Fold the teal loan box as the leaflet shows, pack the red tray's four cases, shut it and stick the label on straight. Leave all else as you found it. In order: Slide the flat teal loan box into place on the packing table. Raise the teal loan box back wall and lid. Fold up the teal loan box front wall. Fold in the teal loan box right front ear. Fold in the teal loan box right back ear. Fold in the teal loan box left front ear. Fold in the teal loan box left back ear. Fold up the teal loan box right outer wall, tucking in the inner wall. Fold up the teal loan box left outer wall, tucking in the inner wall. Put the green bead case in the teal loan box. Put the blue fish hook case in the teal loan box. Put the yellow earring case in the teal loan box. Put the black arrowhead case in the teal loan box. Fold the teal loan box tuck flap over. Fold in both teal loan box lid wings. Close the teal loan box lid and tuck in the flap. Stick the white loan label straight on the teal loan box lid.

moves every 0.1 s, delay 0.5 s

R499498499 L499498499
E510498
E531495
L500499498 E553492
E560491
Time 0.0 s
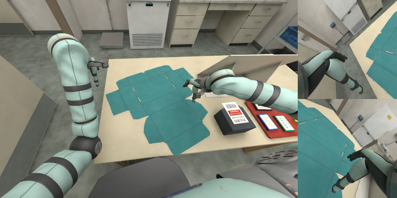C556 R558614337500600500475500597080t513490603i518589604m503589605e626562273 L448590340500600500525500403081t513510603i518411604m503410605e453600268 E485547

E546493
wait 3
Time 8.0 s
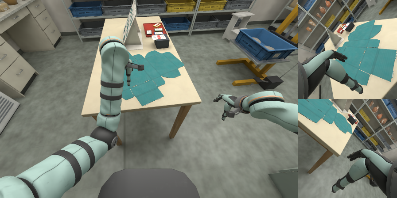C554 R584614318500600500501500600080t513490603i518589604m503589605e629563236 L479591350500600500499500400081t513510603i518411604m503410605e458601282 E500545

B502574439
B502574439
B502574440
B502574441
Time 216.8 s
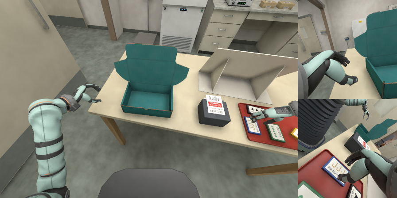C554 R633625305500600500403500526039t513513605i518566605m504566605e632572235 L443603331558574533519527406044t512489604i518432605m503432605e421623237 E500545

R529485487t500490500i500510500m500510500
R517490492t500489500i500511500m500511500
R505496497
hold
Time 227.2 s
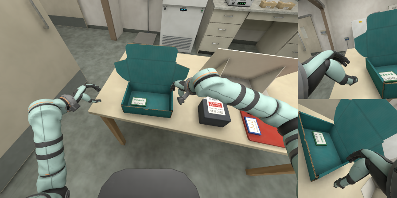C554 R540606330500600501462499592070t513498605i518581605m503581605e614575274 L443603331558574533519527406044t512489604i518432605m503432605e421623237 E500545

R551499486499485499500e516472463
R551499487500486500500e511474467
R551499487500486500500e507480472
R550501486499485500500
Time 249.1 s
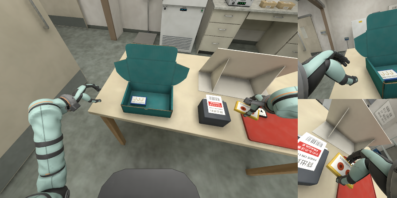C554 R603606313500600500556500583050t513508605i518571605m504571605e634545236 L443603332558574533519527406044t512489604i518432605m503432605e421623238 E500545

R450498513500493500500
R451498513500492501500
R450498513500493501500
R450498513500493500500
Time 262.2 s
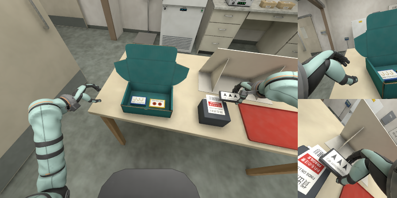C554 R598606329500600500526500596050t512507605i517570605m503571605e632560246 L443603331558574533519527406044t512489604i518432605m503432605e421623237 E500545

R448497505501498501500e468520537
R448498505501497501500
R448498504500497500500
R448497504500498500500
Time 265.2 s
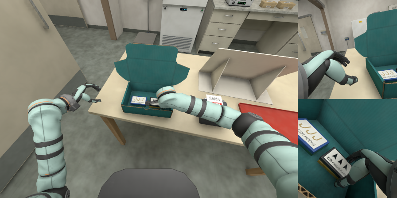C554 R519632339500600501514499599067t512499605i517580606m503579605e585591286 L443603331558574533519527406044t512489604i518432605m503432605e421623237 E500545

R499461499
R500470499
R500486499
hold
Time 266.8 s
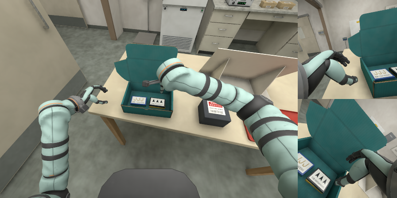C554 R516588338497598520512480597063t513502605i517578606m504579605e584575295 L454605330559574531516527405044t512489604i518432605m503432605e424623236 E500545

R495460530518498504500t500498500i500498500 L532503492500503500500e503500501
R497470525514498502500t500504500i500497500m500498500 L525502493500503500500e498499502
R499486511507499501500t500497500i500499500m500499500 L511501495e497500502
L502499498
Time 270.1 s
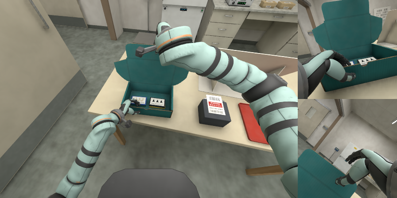C554 R510554354488579560512441580057t513505605i517574605m503574605e582560300 L488622325562574526507528404021t513478605i517444605m503445605e427625232 E500545

Li500505500m500505500
Li500505500m500505500
Lt500495499i500502499m500501499
R500500500t500501500i500498500m500498500 Lt501484496i500507497m500503498
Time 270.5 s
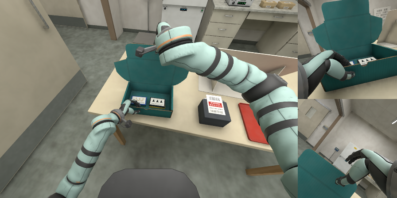C554 R510554354488579560512441580057t513505605i517574605m503574605e582560300 L488622325562574526507528404011t513474605i517450605m503451605e427625232 E500545

R498512508t500503500 Lt503475490i499513493m501506496
R496524516t500511500i500492500m500496500e501507498 Lt504471486i499516491m501509495
R496524513t500502500i500496500m500496500e501506498 Lt504474487m501510495
R497517505t500503500i500495500m500495500 Li498517491
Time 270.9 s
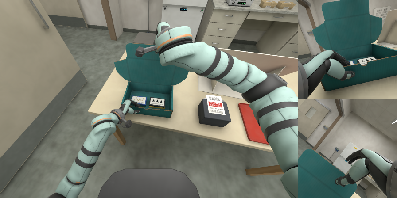C554 R510554354488579560512441580057t513505605i517574605m503574605e582560300 L488622325562574526507528404005t512474605i518456606m503457606e427625232 E500545

R498509496502500500500t500503500i500495500m500495500
R498503488505500500500t500503500m500495500 Lm497510494
R498500483507500499500t500503500i500495500m500495500
R498501482508500499500t500504500i500495500m500495500
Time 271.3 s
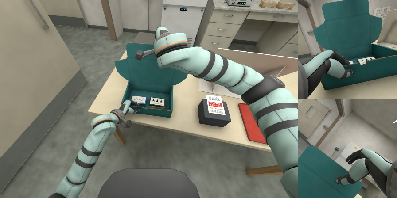C554 R509561359489579560512441580047t513510605i517569605m503571605e582563300 L488623325562574526507527404000t512467604i517458604m505457605e427624232 E500545

R498502487510500499500t500504500i501500500m500495500
R499502494513500498500t500505500i500501500m500495500
R500503498515500498500t500506500m500495500e505501499
R500505499515500498500t500506500m500495500
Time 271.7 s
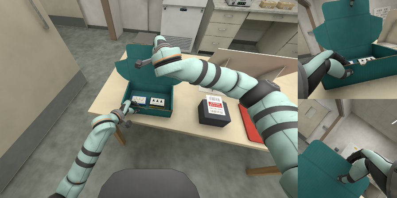C554 R508565357489576564512437577039t513513605i517564605m503565605e582567299 L488623325562574526507527404000t513467604i518458604m507457605e427625232 E500545

R500509500514500498500t500506500m500495500
R501514500514500498500t500506500m500501500
R501518501514500498500t500505500m500502500
R501521502513500498500t500506500i500499500e499508497 Lt505475487i498516491m498511493
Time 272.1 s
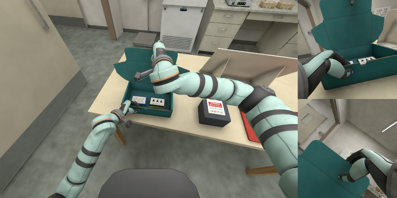C554 R507566353491564576510424565031t513517605i518564606m503559605e583570298 L488623325562574526507527404000t513468604i518458604m507457605e427625232 E500545

R501524503513500498500t500506498i500493499m500496499e497508497
R501527505512500498500t501516494i500483498m500491498
R501528507510499498500t503524488i499475496m500486496 Lt506476488m502510495
R501521505508499498500t503521489i499481496
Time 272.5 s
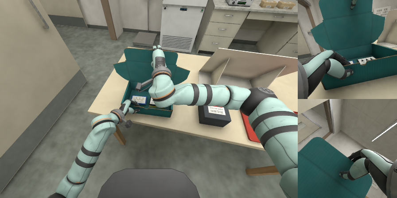C554 R508571354493546589507412546023t513525605i517565606m503556606e584573296 L488622325562574526507527404000t513467604i518458604m507457605e427625232 E500545

R500512502504500499500t501505497i499489498m501491497
Rt498485506i500496500m501496499
R501506502t498474508i500500501m500500499
Rt498476506
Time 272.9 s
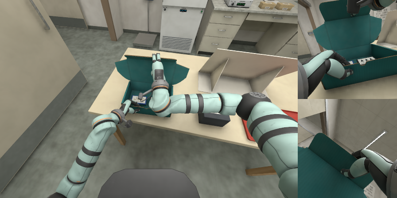C553 R508579356494527596504404528010t514537602i518561604m503559606e582578296 L488623325562574526507528404000t512468604i517458604m501457604e427625233 E500545

hold
R500501500i500495499m500494498
R500498499i500493499m501492498 Lm500510494
R500494495t500496500i500495499m501495498
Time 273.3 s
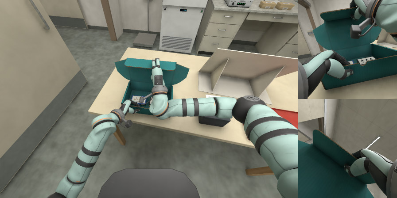C553 R508582356493520598503402521007t514540600i517560605m504560606e582579295 L488623325562574526507528404000t513468604i517458604m504457605e427625233 E500545

R498488483t500491500i500502499m501502498
R497484474i500504500m500504499e501502499 Lm497512493
R498488480i501506500m500506500 L501497499500500500500
R499495492
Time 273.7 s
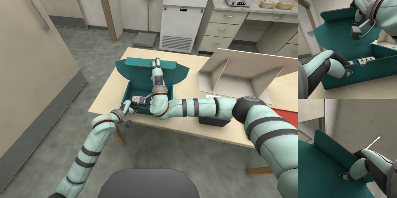C554 R508582356493521598503402521030t513520604i518564606m503564606e582579295 L488623325562574526507528404000t513468604i517458604m504457605e427625233 E500545

Ri500502500m500502501 L500498499m499511493
hold
hold
hold
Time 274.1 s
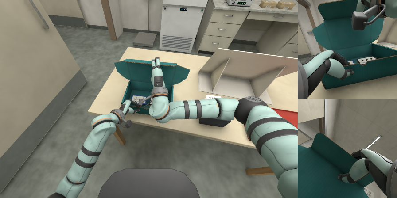C554 R507577348493522597503403522040t512513604i518566605m504565604e583579294 L488622325562574525507527404000t513468604i517458604m506457605e427625232 E500545

Lt503487495i499508496m499506496
Ri500499500 Lt499500500i500501500m499500500
Lt500501500i500499500m500499500
Lt500501500i501498500m500498500
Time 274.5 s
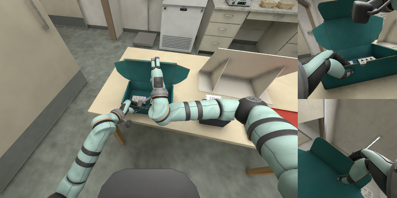C554 R507577348494522597503403522044t512511604i518569605m504568605e583579294 L488622325562574525507527404000t513468604i517458604m506457605e427625232 E500545

Lt501501500i500498500m501498500
Ri500498500 Lt501502500i500497500m501497500
Lt501508500i500490500m500490500
Lt500513500i500484501m500488500
Ri500498500 Lt500514500i500483501m498488500
Lt500509500i500488500m499488500
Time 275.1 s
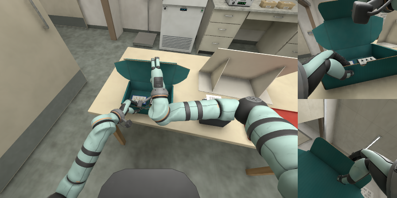C554 R507577348494522597503403522044t512511604i518569605m504568605e583579294 L488622325562574525507527404003t512471604i517456604m506455605e427625232 E500545

Li500494500m499492500
Ri500498500 Lm499495500
Li500499500
Ri500497500 Lm499499500
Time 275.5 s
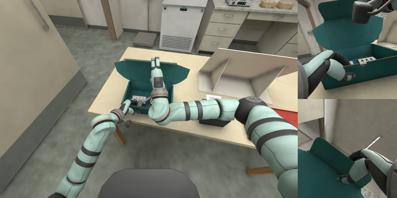C554 R507577348494522597503403522044t512511604i518568605m504568605e583579294 L488622325562574525507527404028t513482604i517441605m506443605e427625232 E500545

R505499497498499503500 L498492498
R514500494494497509500 L494481498
R521501492490495513500i499498500 L491474498
R523501491489494514500e527499488 L490472500500500499500
R523502492490494514500e527496488 L485476506499500496500i500499500
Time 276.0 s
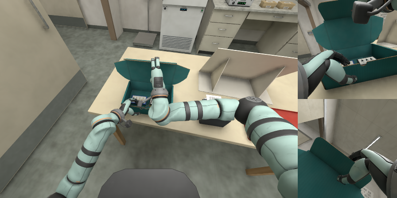C554 R507577348494522597503403522044t512511604i518568605m504568605e583579294 L488622325562574525507527404039t513487604i517435605m504435605e427625232 E500545

R523503494490495514500e527496486 L479483513498501493500
R523504496489495514500e527495484 L475489518497501491500t500501500
R524505497489495514500m499498499e528492483 L473491520497500490500
R525506498489495514500m499497499e528493480 L473491520497500489500m500499500
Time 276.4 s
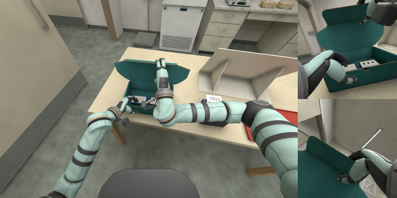C554 R513578345484531594515407534044t512511604i518567605m504568606e592580289 L485614324563574525507527404040t513487604i517435605m504434605e425624236 E500545

R525507500489495514500m499496499e527499476 L474491520498500489500
R525508502489495514500e525502473 L474492521498500490500t500501500i500499500
R525508503489494514500i500498499m500499500e523501472 L474492521497500490500
R525507502489494514500i500499499e522500471 L473492520497500490500
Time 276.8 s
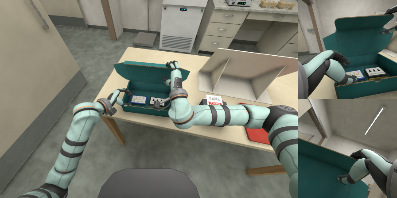C554 R523580343468541586531419550044t512511604i517567605m504570606e605577282 L476608331571567522509523403040t513487604i517434605m504434605e416620242 E500545

R526507499489495514500i500501500e520499470 L473492520498500490500
R526507498489495514500e518498470 L474491521498500490500t500501500i500499500m500499500
R525507499490495514500m500501500e515499471 L476491521498500490500
R525508501490495514500i500501500e513499474 L480491524498500491500
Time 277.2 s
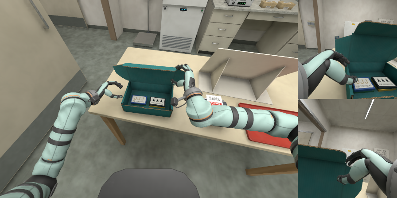C554 R533584343452546575542437566042t512511604i517566605m503567605e616577270 L464604341581556519511516402042t513488604i517434605m504433605e407615248 E500545

R525508501489494514500e511499476 L486491528498500493500
R525509505489494514500e508499481 L494491531498500495500
R524508511490495514500e505496490 L502490531
R519506522492496511500e500493507 L506490531
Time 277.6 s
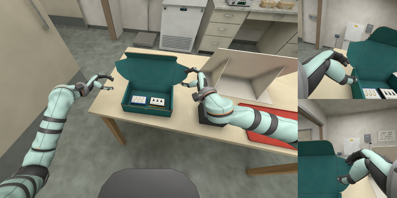C554 R544588342436545562547459579043t512511604i517567605m503567605e624576257 L453600350589543516513510401043t513488604i517433605m504433605e403611254 E500545

R511503538495497506500 L508490531
R505500537497499503500 L507493523
R501498518 L504497510
R499497502
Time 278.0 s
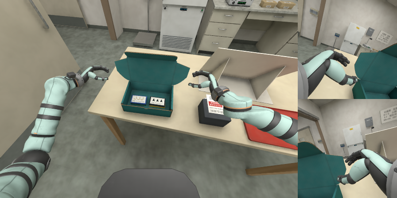C554 R554592344421539548546484587044t512511604i517568605m503568605e628574248 L448596364593534514512506401044t513489604i517433605m504433605e405605266 E500545

hold
R499498498 L500497498
R499499497 L500498492
R497499492 L499499480
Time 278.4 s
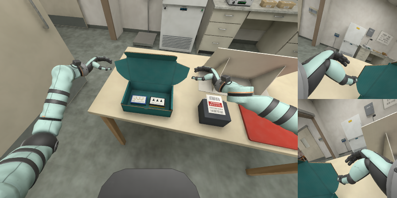C554 R559593357416534543543494590044t512511604i517568605m503568605e626571256 L451593375593534514512505401044t513489604i517433605m504433605e409601274 E500545

R497498490 L499499477
L499498487
R499498497
hold
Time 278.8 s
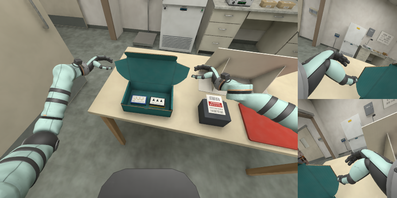C554 R559593357416534543544494590044t512511604i517568605m503568605e626572257 L451593375593534514513506401044t513489604i517433605m504433605e408601274 E500545

hold
R500499499 L500498499
hold
L499497498
